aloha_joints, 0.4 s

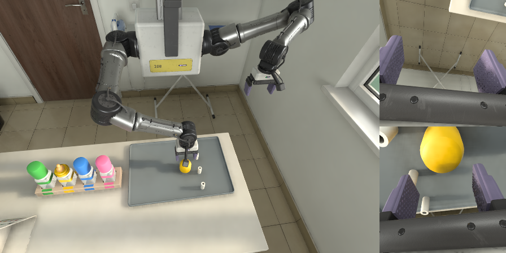R joints 85 10 -111 94 83 -69 87, 460 30 82, 0 0 -100, 0 -100 0, 72. L joints -16 116 26 130 115 -81 47, 355 347 370, 0 0 -100, 0 -100 0, 94. Torso joints 342. Base. Camera 1008 -81 940, -64 14 -76, 15 99 5
[-0.275, 2.026, 0.461, 2.265, 2.005, -1.408, 0.827, 1.00, 1.482, 0.171, -1.931, 1.645, 1.448, -1.209, 1.515, 0.76, 0.342, 0.000, 0.000, 0.000]

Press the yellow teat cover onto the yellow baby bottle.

[-0.274, 2.026, 0.461, 2.265, 2.005, -1.407, 0.827, 1.00, 1.477, 0.173, -1.933, 1.639, 1.442, -1.203, 1.510, 0.76, 0.342, 0.000, 0.000, 0.000]
